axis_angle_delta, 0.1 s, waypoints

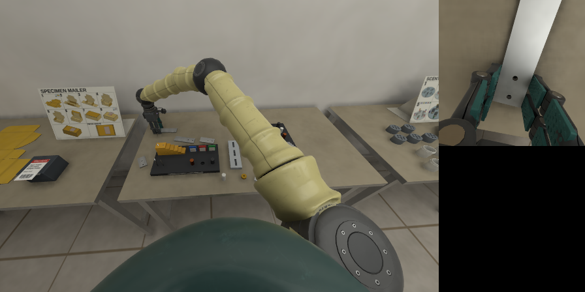R 962 -25 20, 0 0 -100, -89 45 0, 40. Base. Head -28 47. Camera 121 -38 653, 60 -32 -73, -47 -88 0

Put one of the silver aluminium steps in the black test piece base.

position: -3.1 0.4 4.9; rotation: 0.88 0.35 -0.31 0.2; gripper: 2.8
base: 0.0 0.0 0.0
head: 1.0 -0.2
